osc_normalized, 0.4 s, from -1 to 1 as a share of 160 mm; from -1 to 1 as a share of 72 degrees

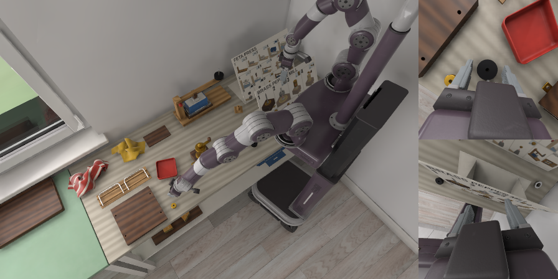R 303 -129 318, 0 0 -100, 32 -95 0, 72. L 386 643 28, 44 15 -88, 32 -95 1, 68. Base. Camera -148 788 1345, 39 -32 -86, -72 -69 -7

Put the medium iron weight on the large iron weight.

[0.000, 0.000, 0.000, 0.000, 0.000, 0.000, -0.54, -0.001, -0.001, -0.039, 0.000, 0.000, 0.000, -0.44, 0.000, 0.000, 0.000]
